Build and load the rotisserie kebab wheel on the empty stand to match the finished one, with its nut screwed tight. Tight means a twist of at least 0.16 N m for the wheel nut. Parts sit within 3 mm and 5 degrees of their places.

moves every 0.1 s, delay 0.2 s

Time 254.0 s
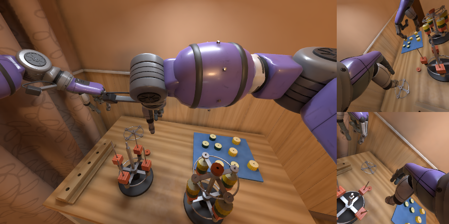C535 R492570332500600501495499600047t515515625i524578625m506578626r490540566e569523300 L436569352510599513408514464009t515471624i515435625m507457574r490460566e388522269

R544504514499492500500
R541509515499492500500
R540515517499491500500
R537520517500490500500e530512481
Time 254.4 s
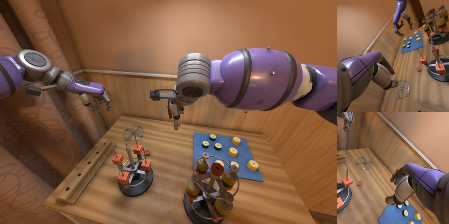C535 R509572338500600500484500599047t515515625i524578625m506578626r490540566e584526295 L435569352510599513408514464009t515471624i515435625m507457574r490460566e388522269

R536523517500490500500
R534524516500490500500
R533524517500489500500
R533525517500489500500
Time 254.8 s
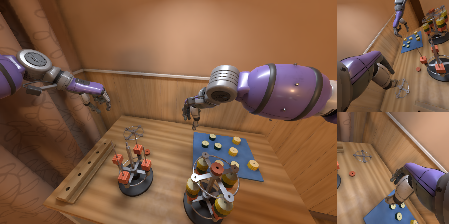C535 R527582346500600500468500595047t515515625i524578625m506578626r490540566e600534285 L436569352510599513408514464009t515471624i515435625m507457574r490460566e388522269

R533525517500489500500
R533525517500489500500
R532525517501490500500
R526528514501492500500e503509496
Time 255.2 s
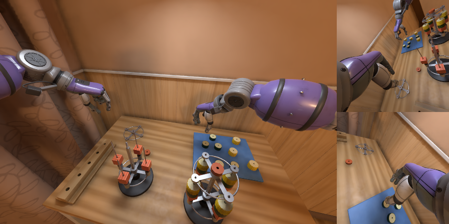C535 R541593353500600499452501588047t515515625i524578625m506578626r490540566e606539279 L435569352510599513408514464009t515471624i515435625m507457574r490460566e388522269

R520533510500493500500
R511533506500496500500
R505531503
R501525500
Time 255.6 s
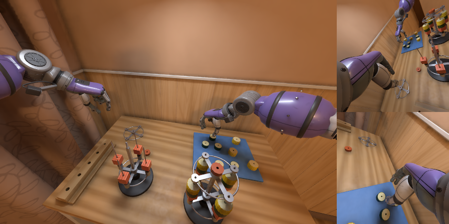C535 R550606358500600499444501583047t515515625i524578625m506578626r490540566e606545279 L435569352510599513408514464009t515471624i515435625m507457574r490460566e388522269

R500520499
R499515500
R499511500
R500506500
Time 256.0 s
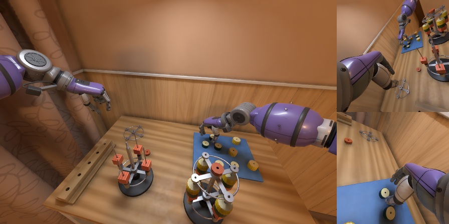C535 R550616358500600500444500583047t515515625i524578625m506578626r490540566e605549279 L436569352510599513408514464009t515471624i515435625m507457574r490460566e388522269

R500502500
hold
hold
R499505500
R499511500
